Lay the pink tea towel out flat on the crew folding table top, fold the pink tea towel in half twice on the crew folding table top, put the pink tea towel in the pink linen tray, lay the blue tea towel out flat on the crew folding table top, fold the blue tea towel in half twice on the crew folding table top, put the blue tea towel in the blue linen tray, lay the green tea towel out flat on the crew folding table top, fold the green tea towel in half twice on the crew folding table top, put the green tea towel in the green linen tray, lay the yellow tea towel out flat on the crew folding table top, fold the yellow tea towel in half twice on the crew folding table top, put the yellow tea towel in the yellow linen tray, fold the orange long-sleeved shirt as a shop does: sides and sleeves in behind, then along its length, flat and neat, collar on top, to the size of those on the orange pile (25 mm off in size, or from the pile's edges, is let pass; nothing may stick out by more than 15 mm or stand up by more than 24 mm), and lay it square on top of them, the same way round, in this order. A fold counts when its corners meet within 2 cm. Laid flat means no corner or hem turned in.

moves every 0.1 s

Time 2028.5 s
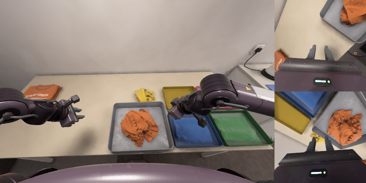C550 R547619322491590542428524434030e620552273 L424619315507590543554532423029e366553231 E500550

R498500499
B500503500
B500510500
B500518501
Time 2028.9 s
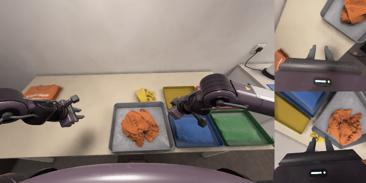C550 R546619322491590542428523434030e619552273 L423619314507590543554532423029e366553231 E500550

B501526501
B501533501
B501540501
B501548502
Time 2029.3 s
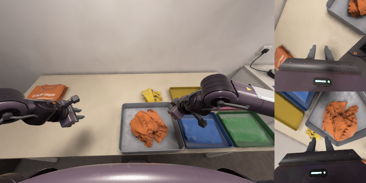C550 R548619321492590542429524434030e626552272 L425619314507590542555532423029e372553231 E500550

B500553503
B500554502
B501559501
B501561502
